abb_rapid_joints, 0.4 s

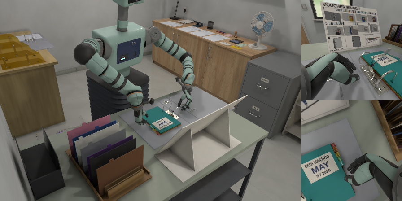R joints 108 65 -128 111 123 -40 136, 440 -180 856, -12 78 -62, 10 -61 -79, 14, tips 12 26 104, 18 52 105, 3 53 105. L joints 39 50 -48 107 63 -38 72, 486 68 838, -12 -70 -70, -99 17 0, 13, tips 13 -26 105, 18 -52 105, 4 -53 105. Torso joints 228. Base. Camera 1146 -902 1601, -58 62 -53, 72 70 3
T_ROB_R: MoveAbsJ [108.2,65.1,-127.6,110.8,123.4,-39.7,135.6], vmax, fine, tool0;
T_ROB_R: g_MoveTo 13.7;
T_ROB_R: Set_thumb [12.5,26.0,104.2];
T_ROB_R: Set_index [17.5,52.1,105.0];
T_ROB_R: Set_middle [3.2,52.6,105.2];
T_ROB_L: MoveAbsJ [39.0,50.2,-48.3,107.5,62.7,-37.5,71.7], vmax, fine, tool0;
T_ROB_L: g_MoveTo 13.4;
T_ROB_L: Set_thumb [12.8,-26.3,104.8];
T_ROB_L: Set_index [17.7,-52.2,105.5];
T_ROB_L: Set_middle [3.5,-52.6,105.0];
Set_torso [228.4];
Set_base [0.0,0.0,0.0];

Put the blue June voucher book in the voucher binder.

T_ROB_R: MoveAbsJ [118.4,67.9,-126.3,113.8,122.7,-58.6,135.6], vmax, fine, tool0;
T_ROB_R: g_MoveTo 13.2;
T_ROB_R: Set_thumb [12.5,26.6,104.2];
T_ROB_R: Set_index [17.5,52.3,105.0];
T_ROB_R: Set_middle [3.2,52.4,105.1];
T_ROB_L: MoveAbsJ [38.9,50.0,-48.4,107.3,62.6,-37.4,71.6], vmax, fine, tool0;
T_ROB_L: g_MoveTo 13.9;
T_ROB_L: Set_thumb [12.4,-25.9,105.2];
T_ROB_L: Set_index [17.7,-52.4,105.5];
T_ROB_L: Set_middle [3.6,-52.7,105.4];
Set_torso [229.7];
